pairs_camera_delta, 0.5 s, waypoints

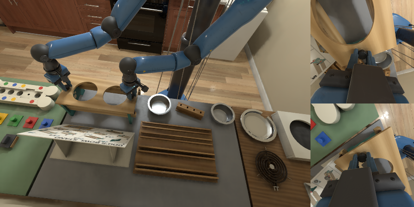R -490 -94 783, -8 51 85, 48 -73 49, 26. L -130 -43 787, -7 51 86, 67 -61 42, 26. Base. Camera 833, 8 -51 -86

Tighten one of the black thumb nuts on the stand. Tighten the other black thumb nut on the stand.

R: position x=-1 y=+1 z=+2 rotation rx=-4.9 ry=+31.6 rz=+52.3 grip=-26 | L: position x=-1 y=+2 z=+4 rotation rx=-5.3 ry=+31.1 rz=+52.8 grip=-26 | base forward=+0 left=+0 turn_left=+0.0
